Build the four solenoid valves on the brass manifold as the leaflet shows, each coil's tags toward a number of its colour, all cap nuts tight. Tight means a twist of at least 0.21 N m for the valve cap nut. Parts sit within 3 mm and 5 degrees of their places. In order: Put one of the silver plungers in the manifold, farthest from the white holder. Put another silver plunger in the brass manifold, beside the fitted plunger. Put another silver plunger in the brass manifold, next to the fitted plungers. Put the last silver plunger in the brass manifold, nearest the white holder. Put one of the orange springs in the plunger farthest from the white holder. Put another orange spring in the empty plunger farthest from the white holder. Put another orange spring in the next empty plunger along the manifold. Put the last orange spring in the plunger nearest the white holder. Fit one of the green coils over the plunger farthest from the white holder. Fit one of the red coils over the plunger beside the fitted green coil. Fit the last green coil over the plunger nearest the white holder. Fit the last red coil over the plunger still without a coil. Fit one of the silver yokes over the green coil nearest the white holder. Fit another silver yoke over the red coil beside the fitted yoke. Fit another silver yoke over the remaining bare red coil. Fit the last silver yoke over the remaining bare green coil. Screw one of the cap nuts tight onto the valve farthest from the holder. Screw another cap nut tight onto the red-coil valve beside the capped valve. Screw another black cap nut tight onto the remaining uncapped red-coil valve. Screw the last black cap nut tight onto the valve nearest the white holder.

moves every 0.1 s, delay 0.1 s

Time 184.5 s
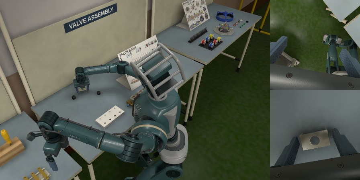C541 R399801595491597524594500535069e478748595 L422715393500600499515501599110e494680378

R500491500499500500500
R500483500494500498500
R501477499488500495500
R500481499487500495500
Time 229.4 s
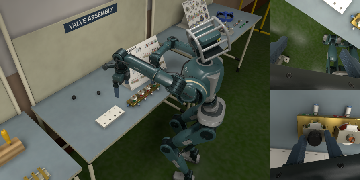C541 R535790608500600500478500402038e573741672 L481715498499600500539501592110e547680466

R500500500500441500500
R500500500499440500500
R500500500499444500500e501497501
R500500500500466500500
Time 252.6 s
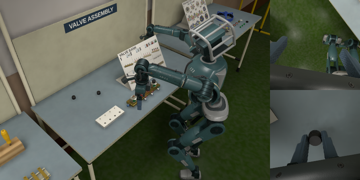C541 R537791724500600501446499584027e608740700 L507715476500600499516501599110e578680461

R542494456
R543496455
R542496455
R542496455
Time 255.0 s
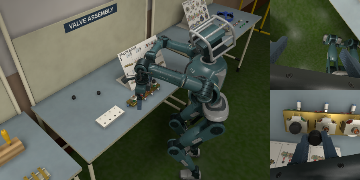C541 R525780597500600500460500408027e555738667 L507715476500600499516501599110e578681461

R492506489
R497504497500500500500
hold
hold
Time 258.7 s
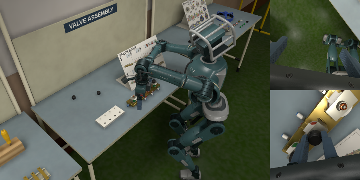C541 R522789593500600500400500505027e552745661 L507715476500600499516501599110e578680461

R499501501501559500500e500501500
R499501501500560500500
R499501501500560500500
R499501501501560500500
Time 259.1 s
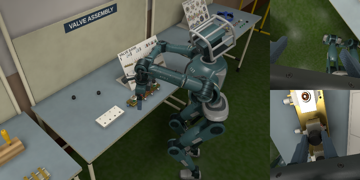C541 R522789593500600500441500581027e552746661 L507715476500600499516501599110e578680461

R500501501501560500500
R500501501500560500500e500503499
R500501501500559500500
R500501501501559500500
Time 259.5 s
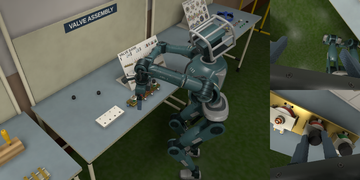C541 R522789594500600500516500599027e552747661 L507715476500600499516501599110e578681461

R500501501501559500500e500496501
R500501501501560500500e500490503
R500501501501560500500
R500501501500560500500e500500500
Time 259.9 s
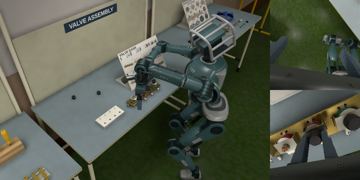C541 R522789594500600500587500550027e552746661 L507715476500600499516501599110e578680461

R500501500500552500511
R500501500500510500500
R500501500500465500500
R500500500500444500500
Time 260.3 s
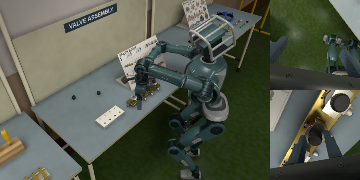C541 R522790594500600500597500523038e552746662 L507715476500600499516501599110e578681461

R500499500500440500500e499495499
R500500500500440500500
R500500500500440500500
R500500500500440499500e500494502
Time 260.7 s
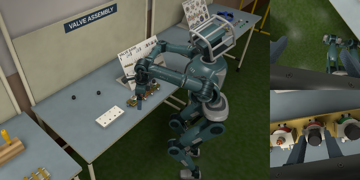C541 R522789594499600500543500590038e552745662 L507715476500600499516501599110e578680461

R500500500500440499500
R500500500499440500500
R500500500499440500500
R500500500500440500500
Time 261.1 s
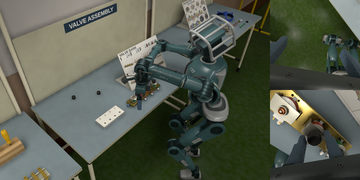C541 R522789594500600500455500590038e552744662 L507715476500600499516501599110e578681461

R500500500500441500500e500495501
R500500500500440500500
R500500500500440500500
R500500500500440500500
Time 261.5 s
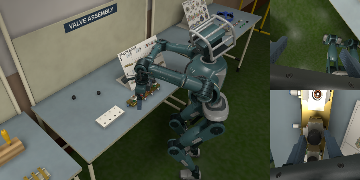C541 R522789594500600500405500532038e552742662 L507715476500600499516501599110e578681461

R500500500499440500500
R500500500499440500500e500497500
R500500500500440500500
R500500500500441500500
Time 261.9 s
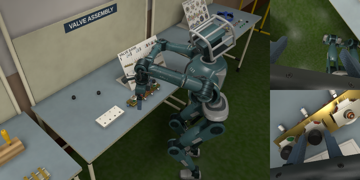C541 R522789594500600500416500446038e552742662 L507715476500600499516501599110e578680461

R500500500500440500500
R500500500500440500500e500496501
R500500500500440500500
R500500500499440500500
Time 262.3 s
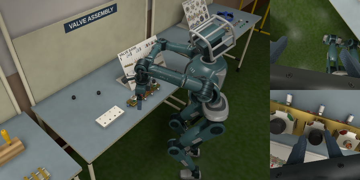C541 R522789594500600500501500400038e552741662 L507715476500600499516501599110e578681461

R500499500499440500500
R500500500500440500500e500497500
R500500500500444500500
R499500500500465500500
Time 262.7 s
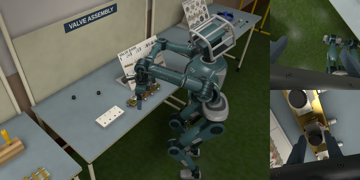C541 R522789594500600500578500437038e552740662 L507715476500600499516501599110e578680461

hold
hold
R500500500500500500500
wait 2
R500500500500525500484
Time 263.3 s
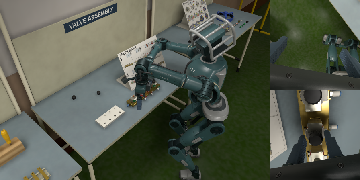C541 R522789594500600500584500446038e552740662 L507715476500600499516501599110e578680461

R500500500500550500500
R500500500500559500500e500500500
R499500501500560500500
R499500501501560500500
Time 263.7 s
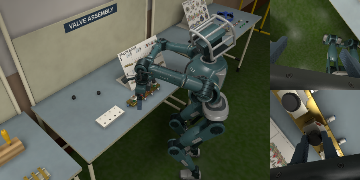C541 R522789594500600500530500405027e552741662 L507715476499600499516501599110e578680461

R499500501501561500494
R499500501501560501500e500498501
R499500501501560501500
R499500502501560500500
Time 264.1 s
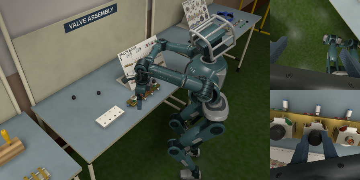C541 R522789593500600500444500417027e552741662 L507715476499600500516501599110e578681461

R499500502501560500500
R499500502501560500500
R499500502501560500500
R499500502501560500500
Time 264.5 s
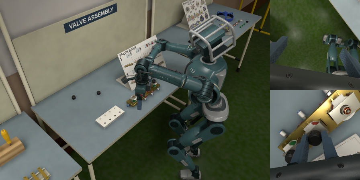C541 R522789593500600499400500492027e552743662 L507715476500600499516501599110e578681461

R500500502501560499500e500498500
R500500502501560499500
R500500502501560500500
R500500502501560500500
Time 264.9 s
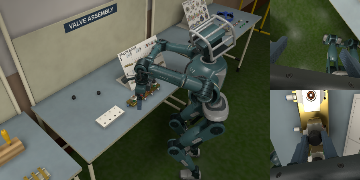C541 R522790593500600500432500573027e552743662 L507715476500600499516501599110e578681461

R500500502501560500500
R500500502501560500500
R500500501501560500500
R500500501501560500500e500501500
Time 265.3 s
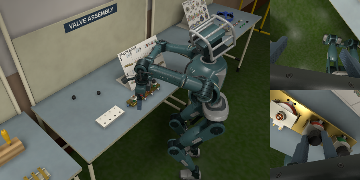C541 R522790594500600500515500599027e552745662 L507715476500600499516501599110e578681461

R500500501501560500500
R500500501501560500500
R500500501500560500500
R500500501500560500500e500502499
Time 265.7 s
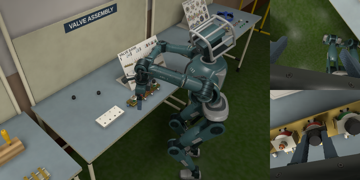C541 R522790594500600500580500559027e552746662 L507715476500600499516501599110e578681461

R500500501501552500511
R500500501500511500500
R500500500500466500500
R500500500500444500500
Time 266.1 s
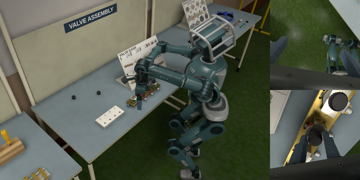C541 R522790594500600500599500512038e552747662 L507715476500600499516501599110e578680461

R500500500500440500500e499493500
R500500500500440499500
R500500500500440499500
R500500500499440500500
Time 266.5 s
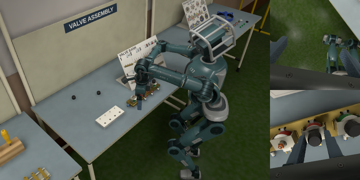C541 R522790594500600500562500579038e552745662 L507715476500600499516501599110e578681461

R500500500499440500500
R500500500500440500500e500496501
R500500500500440500500
R500500500500440500500
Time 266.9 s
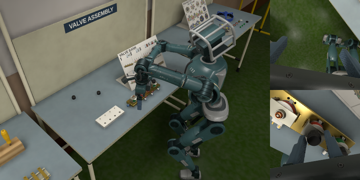C541 R522790594500600500466500594038e552744662 L507715476500600499516501599110e578681461

R500500500500440500500e500496501
R500500500499440500500
R500500500499440500500
R500500500500440500500
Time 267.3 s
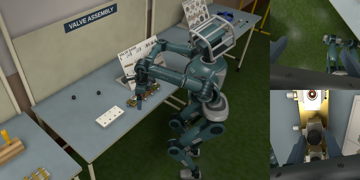C541 R522790594500600500409500542038e552743662 L507715476500600499516501599110e578681461

R500500500500441500500e499494499
R500500500500441500500
R500500500500440500500
R500500500500440500500
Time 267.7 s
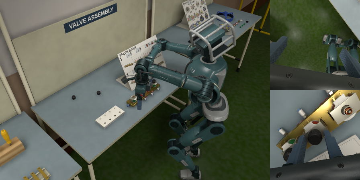C541 R522790594500600500416500446038e552741662 L507715476500600499516501599110e578681461

R500500500499440500500
R500500500499440500500e500497500
R500500500500440500500
R500500500500440500500
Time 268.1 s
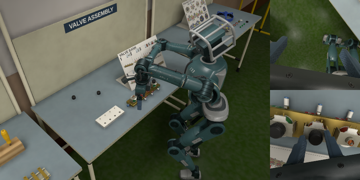C541 R522790594500600500479500402038e552741662 L507715476500600499516501599110e578681461

R500500500500440500500
R500500500499440500500e500498500
R500500500499445500500
R500500500500465500500
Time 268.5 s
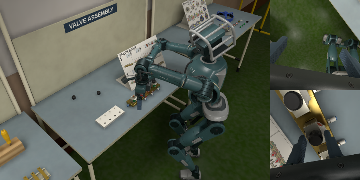C541 R522790594500600500571500430038e552740662 L507715476500600499516501599110e578680461

R500500500500487500500
hold
hold
R500500500500526500484
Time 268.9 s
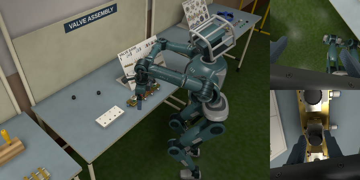C541 R522790594500600500585500447038e552740662 L507715476500600499516501599110e578680461

R500500500500551500500e500499500
R500500500500559500500
R499500501501559500500
R499500501501560500500
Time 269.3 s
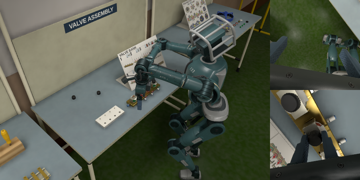C541 R522790594500600499530499405027e552741662 L507715476499600499516501599110e578680461

R499500501501560500494
R499500501501560500500e500500500
R499500501501560500500
R499500502501561500500
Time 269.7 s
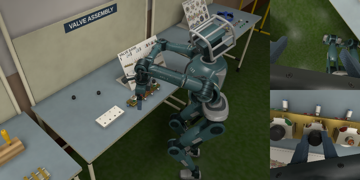C541 R522790593500600499444499417027e552742662 L507715476500600499516501599110e578680461

R499500502502561500500
R499500502502560500500e499498499
R499500502501560500500
R499500502501560500500
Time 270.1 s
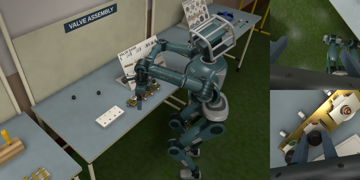C541 R522790593500600499400500492027e552742662 L507715476499600500516501599110e578681461

R500500502501560499500
R500500502501560499500
R500500502501560499500
R500500502501560500500e500500500
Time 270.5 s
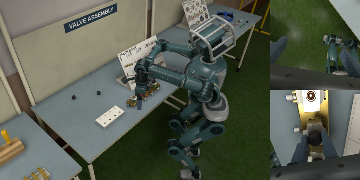C541 R522790593500600500432500573027e552744662 L507715476500600499516501599110e578681461

R500500502501560500500
R500500502501560500500
R501500501501560500500
R501500501501560500500e500500500
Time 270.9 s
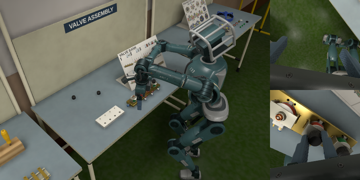C541 R522790594500600500504500600027e552745662 L507715476500600499516501599110e578681461

R500500501501560500500
R500500501501560499500
R500500501501560500500
R500500501501560500500
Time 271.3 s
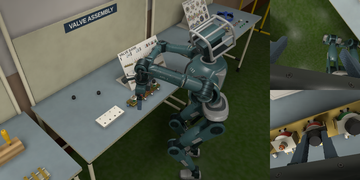C541 R522790594500600500581500559027e552746662 L507715476500600499516501599110e578681461

R500500500500552500511
R500500500500510500500
R500500500500465500500e499493500
R500500500500444500500
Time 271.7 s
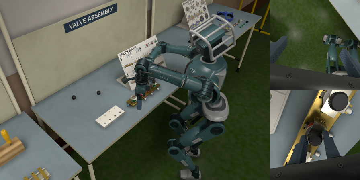C541 R522790594500600500600500504036e552748662 L507715476500600499516501599110e578681461

R500500500500440500500
R500501500500440499500
R500500500500440500500
R500500500499440500500
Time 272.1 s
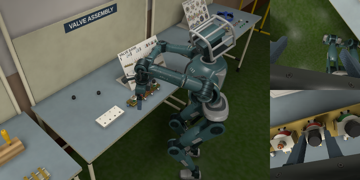C541 R522790594500600500553500585038e552745662 L507715476500600499516501599110e578681461

R500500500499440500500e500494501
R500500500500440500500
R500499500500440500500
R500500500500440500500
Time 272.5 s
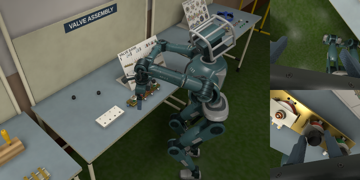C541 R522790594500600500466500594038e552744662 L507715476500600499516501599110e578680461

R500500500500440500500
R500500500500441500500e500496501
R500500500500440500500
R500500500500440500500
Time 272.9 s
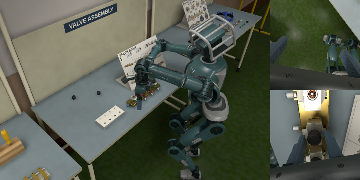C541 R522790594500600500410500543038e552743662 L507715476500600499516501599110e578681461

R500500500500440499500
R500500500500440499500e500496501
R500500500499440500500
R500500500499440500500
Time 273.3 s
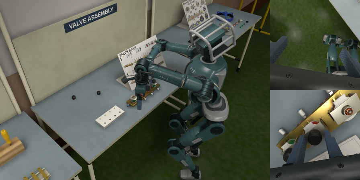C541 R522790594500600500416500446038e552742662 L507715476500600499516501599110e578681461

R500500500499440500500
R500500500500441500500e500495501
R500500500500440500500
R500500500499440500500
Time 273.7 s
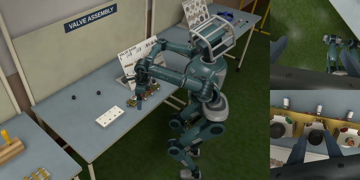C541 R522790594500600500490500401038e552740662 L507715476500600499516501599110e578681461

R500500500499440500500
R500500500499440500500
R500500500500444500500e500497500
R500500500500465500500
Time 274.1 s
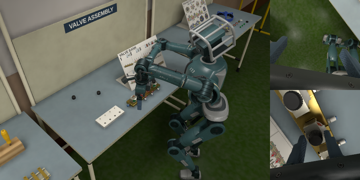C541 R522790594500600500563500423038e552741662 L507715476500600499516501599110e578681461

R500500500500488500500
R500501500500498500500
hold
hold
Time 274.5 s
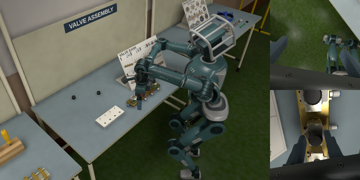C541 R522790594500600500584500446038e552740662 L507715476500600499516501599110e578680461

R500499500500525500484
R500500500500550500500
R500500500500559500500e500501500
R500500501501560500500
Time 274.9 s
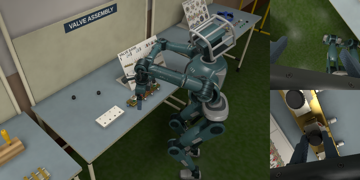C541 R522790594500600500540499409027e552741662 L507715476499600499516501599110e578680461

R499500501501560500500
R499500501501560500500
R499500501501560500494e500500500
R499500501501560500500
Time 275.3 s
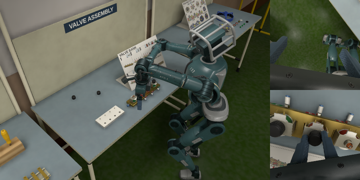C541 R522790593500600499454499411027e552742662 L507715476500600499516501599110e578680461

R499500502501561500500
R499500502501561500500
R499500502502560500500e499500498
R499500502502560499500
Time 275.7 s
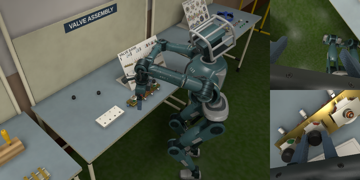C541 R522790593500600499402499481027e552743662 L507715476500600499516501599110e578680461

R500500502501560499500
R500500502501560500500e500501500
R500500502501560500500
R500500502501560500500
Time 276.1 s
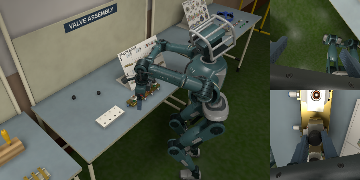C541 R522790593500600500424500565027e552743662 L507715476500600499516501599110e578681461

R500500502501560500500e500501500
R500500502501560500500
R500500501501560500500
R500500501501560499500
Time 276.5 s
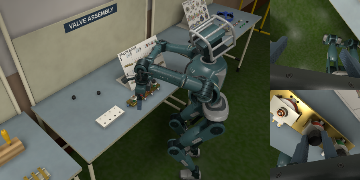C541 R522790594500600500504500600027e552745662 L507715476500600499516501599110e578681461

R500500501501560499500
R500500501501560500500e500500500
R500500501501560500500
R500500501501560500500
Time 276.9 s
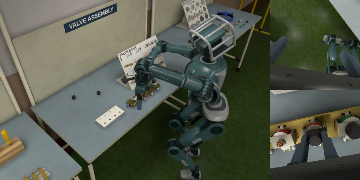C541 R522790594500600499580500559027e552746662 L507715476500600499516501599110e578681461

R500500501501560500500
R500500501501552500511
R500500501500510500500
R500500500500465500500e499496499
